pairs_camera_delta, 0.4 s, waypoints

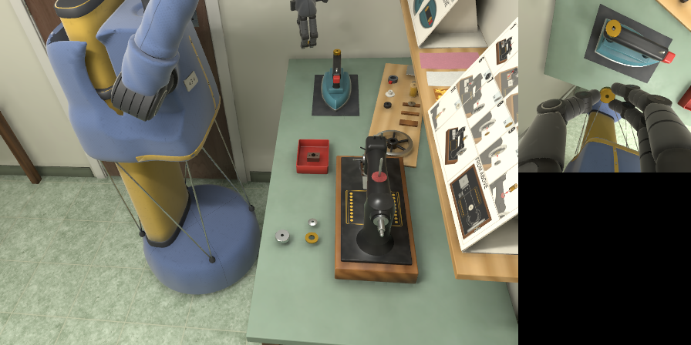R 167 -473 1619, 9 71 70, 18 68 -71, 14, tips 0 -18 175, 15 20 177, -15 18 177. Base. Camera 1801, -9 -71 -70

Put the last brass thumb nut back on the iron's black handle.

position x=+46 y=+27 z=-54 rotation rx=-3.8 ry=-27.8 rz=-27.8 grip=-14 thumb thumb_x=+0 thumb_y=+19 thumb_z=-8 index index_x=+0 index_y=-19 index_z=-7 middle middle_x=+0 middle_y=-14 middle_z=-5 | base forward=+0 left=+0 turn_left=+0.0
